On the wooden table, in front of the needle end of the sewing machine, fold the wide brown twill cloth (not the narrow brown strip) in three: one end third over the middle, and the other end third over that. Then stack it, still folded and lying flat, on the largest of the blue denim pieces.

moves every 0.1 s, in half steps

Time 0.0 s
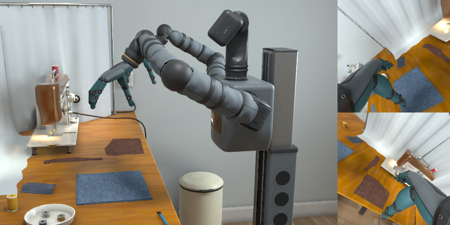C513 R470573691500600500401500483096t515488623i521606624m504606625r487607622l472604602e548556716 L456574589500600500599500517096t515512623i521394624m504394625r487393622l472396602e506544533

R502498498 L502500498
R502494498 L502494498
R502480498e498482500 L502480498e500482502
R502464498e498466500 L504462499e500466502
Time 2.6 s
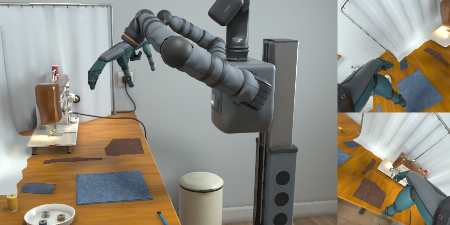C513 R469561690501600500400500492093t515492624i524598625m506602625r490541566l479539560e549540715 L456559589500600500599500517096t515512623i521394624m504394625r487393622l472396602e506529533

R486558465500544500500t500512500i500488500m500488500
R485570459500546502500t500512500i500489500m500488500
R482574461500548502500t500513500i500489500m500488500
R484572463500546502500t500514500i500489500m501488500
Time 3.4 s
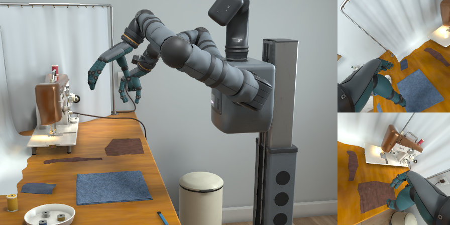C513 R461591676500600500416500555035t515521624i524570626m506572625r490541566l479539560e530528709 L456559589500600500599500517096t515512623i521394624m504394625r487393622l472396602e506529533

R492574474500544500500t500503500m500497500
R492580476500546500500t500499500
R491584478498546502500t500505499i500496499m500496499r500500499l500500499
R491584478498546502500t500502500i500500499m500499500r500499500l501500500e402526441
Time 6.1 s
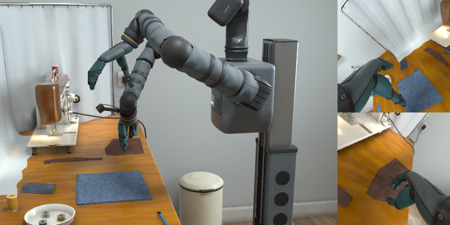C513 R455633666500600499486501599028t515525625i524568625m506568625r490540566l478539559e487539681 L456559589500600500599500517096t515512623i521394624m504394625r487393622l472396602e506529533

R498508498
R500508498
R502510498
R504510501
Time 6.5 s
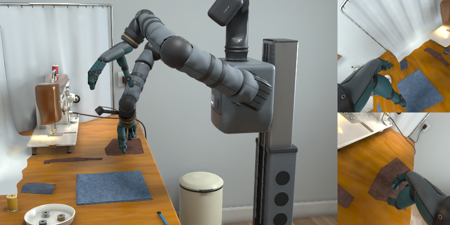C513 R455635666500600499486501599028t515525625i524568625m506568625r490540566l478539559e486541680 L456559589500600500599500517096t515512623i521394624m504394625r487393622l472396602e506529533

R502510500
R502508498e492504487
R502508498e492500485
R502498500t500500499e498506500
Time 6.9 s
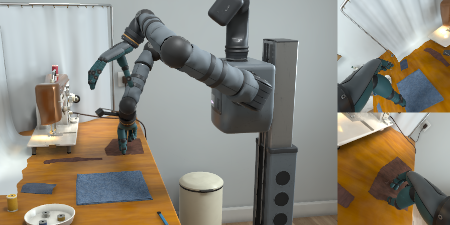C513 R455636666500600499486501599027t514526625i524568625m506568625r490540566l478539559e486541679 L456559589500600500599500517096t515512623i521394624m504394625r487393622l472396602e506529533

hold
R502500500t500499500
hold
hold
hold
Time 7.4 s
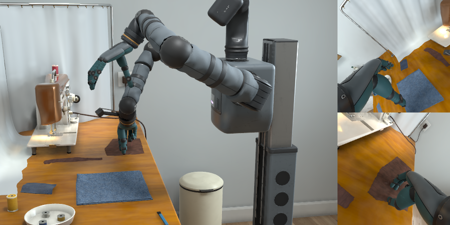C513 R455636666500600499486501599028t515525624i524568625m506568625r490540566l478539559e486541680 L456559589500600500599500517096t515512623i521394624m504394625r487393622l472396602e506529533

R502500498t500505500i500497501m500496501
R502502498
R502506498t500505500i500496500m500495500
R502506498500500498500t500505500i500494500m500494500
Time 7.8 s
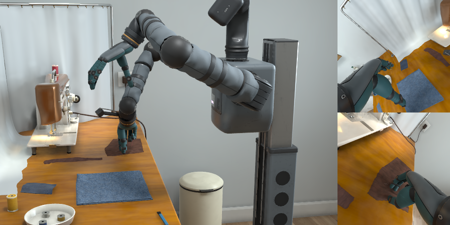C513 R455636666499600500486500599020t515529624i524565626m506564626r490540566l478539559e486542680 L456559589500600500599500517096t515512623i521394624m504394625r487393622l472396602e506529533

Rt500504500i500494500m500494500
Rt500505500i500495500m500495500
Rt500505500i500494500m500494500
Rt500505500i500495500m500494500
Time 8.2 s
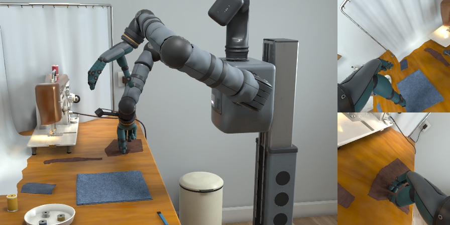C513 R454636666500600500486500599008t515534625i524557626m507557626r490540566l478539559e486542679 L456559589500600500599500517096t515512623i521394624m504394625r487393622l472396602e506529533

Rt500506500i500495500m500494500
Rt500506500i500494500m500494500
Rt501507500i500495500m500494500
Rt501509499i500494499m500494499
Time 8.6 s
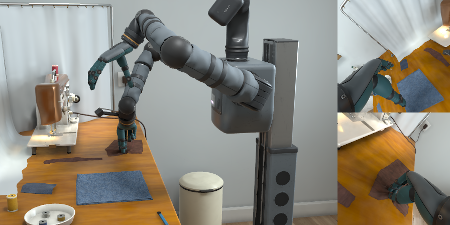C513 R454636666500600499486501599000t514537626i524551626m507551626r490540566l478539559e486542680 L456559589500600500599500517096t515512623i521394624m504394625r487393622l472396602e506529533

Rt501509499i500495499
Rt501512496i499496498m499495497r500500499
Rt502521492i497492497m498491495r500500497l501500498
Rt503529488i496489495m498486493
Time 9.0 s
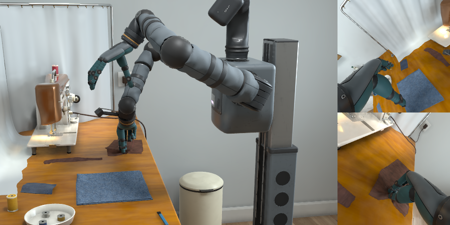C513 R454636666500600499486501599000t514538626i523548625m506550626r490540565l479539558e486542680 L456559589500600500599500517096t515512623i521394624m504394625r487393622l472396602e506529533

Rr500500497l501501497
Rr500500497
Rr500500497l501500498
Rt503528489r500500497l500500498
Rr500500497l500500498
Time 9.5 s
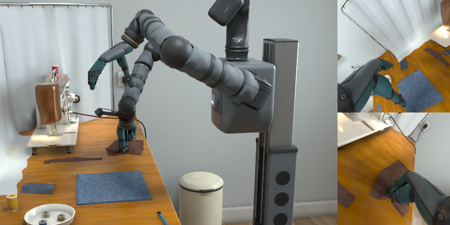C513 R454636666500600499486501599000t514539626i524549625m505549626r490540561l479540555e486542680 L456559589500600500599500517096t515512623i521394624m504394625r487393622l472396602e506529533

R502498500500500500500l500500498
R504490503498500500500r500501497l500501498
R505482507494502499500l500501498
R504474515486502498500
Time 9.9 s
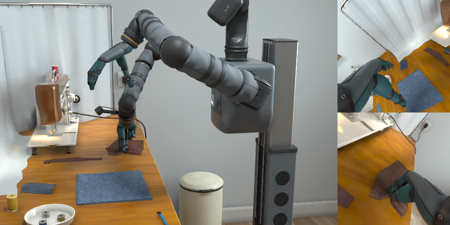C513 R455634667501600497486503599000t515539626i525549625m505549626r490541558l479541552e487540682 L455559589500600500599500517096t515512623i521394624m504394625r487393622l472396602e506529533

R500472522480500497500r499501499l500501499
R497478530476500498500l500501499
R498486536476500498500
R498496538476500498500r500501499
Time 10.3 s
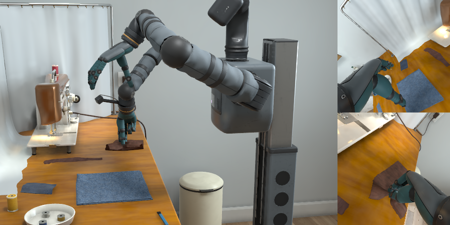C513 R454630673503598480487520597000t515539626i525549625m505549626r490542557l478542551e497539695 L456559589500600500599500517096t515512623i521394624m504394625r487393622l472396602e506529533

R496504536476500498500
R496512534480500497500r500501499
R499516530482500497500
R500518522484500497500e512510512
